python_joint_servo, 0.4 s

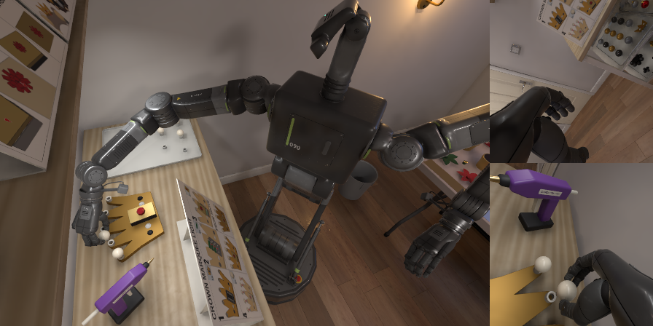R joints 62 60 -71 60 102 -45 -34, 556 -467 94, 0 0 -100, 92 39 0, 27, tips 14 25 124, 24 68 125, 6 66 125, -10 43 56, -22 42 51. L joints 39 138 -114 139 57 26 -30, 113 434 162, 35 27 -89, -77 63 -11, 60, tips 15 -9 124, 21 -84 125, 4 -84 125, -12 -85 122, -27 -84 111. Torso joints 375. Base. Camera 632 90 896, -58 -31 -75, -53 85 5
right.servo_j([1.081, 1.044, -1.247, 1.048, 1.772, -0.793, -0.602])
right.gripper.move(0.027)
right.move_thumb(0.014, 0.025, 0.124)
right.move_index(0.024, 0.068, 0.125)
right.move_middle(0.006, 0.066, 0.125)
right.move_ring(-0.010, 0.043, 0.056)
right.move_little(-0.022, 0.042, 0.051)
left.servo_j([0.686, 2.413, -1.992, 2.422, 0.999, 0.457, -0.528])
left.gripper.move(0.060)
left.move_thumb(0.015, -0.009, 0.124)
left.move_index(0.021, -0.084, 0.125)
left.move_middle(0.004, -0.084, 0.125)
left.move_ring(-0.012, -0.085, 0.122)
left.move_little(-0.027, -0.084, 0.111)
torso.move(0.375)
base.move(0.000, 0.000, 0.000)

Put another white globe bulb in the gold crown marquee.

right.servo_j([1.070, 1.045, -1.248, 1.054, 1.769, -0.780, -0.600])
right.gripper.move(0.012)
right.move_thumb(0.016, 0.041, 0.120)
right.move_index(0.022, 0.061, 0.123)
right.move_middle(0.006, 0.059, 0.122)
right.move_little(-0.021, 0.041, 0.051)
left.move_index(0.021, -0.084, 0.126)
left.move_ring(-0.012, -0.086, 0.122)
left.move_little(-0.028, -0.087, 0.109)
